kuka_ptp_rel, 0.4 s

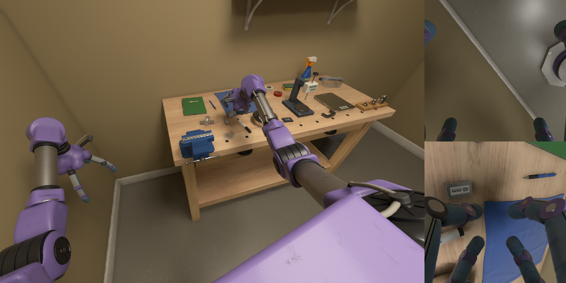R joints 45 27 58 51 -84 58, 827 -546 961, 57 -3 -82, 53 -74 40, 55, tips 0 -37 179, 37 0 179, 0 38 179, -38 0 179. L joints 49 0 55 48 -131 138, 736 258 892, 0 0 -100, 0 -100 0, 195, tips 0 110 179, 110 0 179, 0 -110 179, -110 0 179. Camera 94 -37 1534, 65 -33 -69, -45 -89 0

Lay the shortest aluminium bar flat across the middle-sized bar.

R: PTP_REL {A1 -5.76, A2 -2.79, A3 6.91, A4 -4.41, A5 3.46, A6 3.23}
